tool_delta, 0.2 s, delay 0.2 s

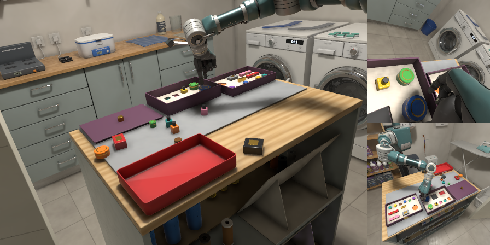R 42 362 1092, 5 100 -4, 26 3 96, 37, tips 15 11 125, 15 82 126, 6 43 74, -10 40 66, -21 39 59. Base. Camera 449, -5 45 89, 99 10 0

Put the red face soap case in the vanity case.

R499502489500500500499t500500500i500500500m500500500r500500500l500499501 B500500500
